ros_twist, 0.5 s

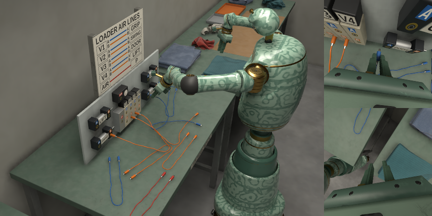R 400 -336 225, 15 15 -98, 71 -71 0, 26. L 597 232 138, 57 -1 -82, -1 -100 1, 11. Base. Camera -201 1751 1234, 36 -74 -57, -89 -45 1

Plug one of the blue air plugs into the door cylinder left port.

right_twist: {linear: {x: 0.000, y: 0.000, z: 0.000}, angular: {x: 0.00, y: 0.00, z: 0.00}}
right_gripper: {position: 0.026}
left_twist: {linear: {x: 0.009, y: -0.042, z: -0.049}, angular: {x: 0.00, y: 0.00, z: 0.00}}
left_gripper: {position: 0.007}
cmd_vel: {linear: {x: 0.000, y: 0.000}, angular: {z: 0.000}}
